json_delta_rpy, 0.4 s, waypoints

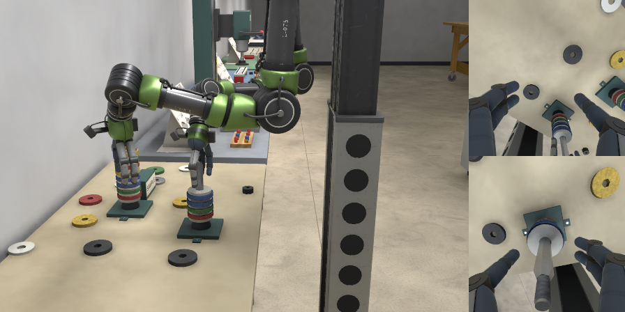R 303 43 168, 0 0 -100, -14 -99 0, 84, tips 0 -51 145, 12 50 147, -12 50 146. L 460 236 241, 0 0 -100, 53 -85 0, 84, tips 0 51 146, 12 -50 147, -12 -50 147. Base. Camera 82 1358 631, 9 -95 -29, -100 -9 -1

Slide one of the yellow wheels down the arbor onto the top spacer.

{"right": {"position": {"x": 2.6, "y": -2.1, "z": 82.2}, "rotation": {"roll": 0.1, "pitch": 0.0, "yaw": -0.2}, "grip": 0.67, "thumb": {"thumb_x": 0.0, "thumb_y": -1.0, "thumb_z": 0.0}, "index": {"index_x": 0.0, "index_y": 0.7, "index_z": 0.0}, "middle": {"middle_x": 0.0, "middle_y": 0.1, "middle_z": 0.6}}, "left": {"grip": 0.67, "thumb": {"thumb_x": 0.0, "thumb_y": -0.1, "thumb_z": 0.0}, "index": {"index_x": 0.0, "index_y": -0.3, "index_z": 0.0}, "middle": {"middle_x": 0.0, "middle_y": 0.5, "middle_z": -0.1}}, "base": {"forward": -0.2, "left": 0.0, "turn_left": 0.0}}
